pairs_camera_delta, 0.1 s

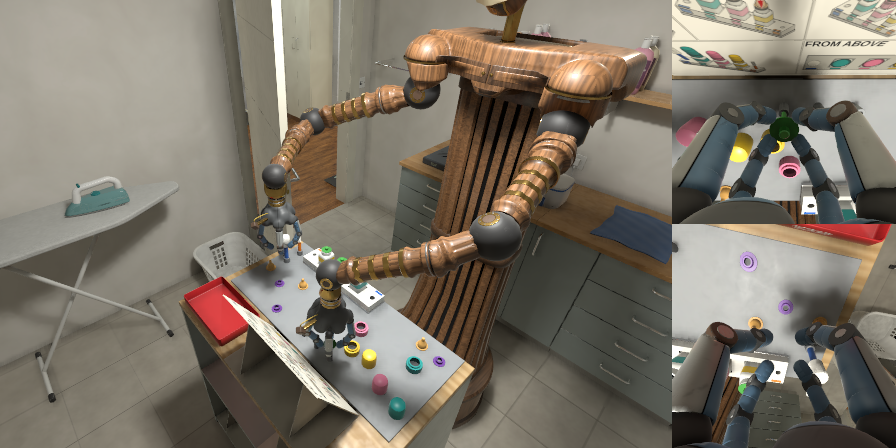R -204 76 1395, -1 82 57, -14 -56 81, 47, tips 0 -33 179, 34 0 179, 0 33 178, -33 0 179. L -19 366 1165, -2 82 57, -100 -4 3, 37, tips 0 28 179, 28 0 179, 0 -28 179, -28 0 179. Base. Camera 1058, 2 -82 -57

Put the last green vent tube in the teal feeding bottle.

R: position x=+0 y=+0 z=+0 thumb thumb_x=+0 thumb_y=+0 thumb_z=+0 index index_x=+0 index_y=+0 index_z=+0 middle middle_x=+0 middle_y=-1 middle_z=+0 ring ring_x=+0 ring_y=+0 ring_z=+0 | L: position x=+0 y=-18 z=-12 rotation rx=+0.2 ry=+0.0 rz=+0.0 grip=-15 thumb thumb_x=+0 thumb_y=-3 thumb_z=-1 index index_x=-5 index_y=+0 index_z=-2 middle middle_x=+0 middle_y=+5 middle_z=-2 ring ring_x=+5 ring_y=+0 ring_z=-2 | base forward=+0 left=+0 turn_left=+0.0
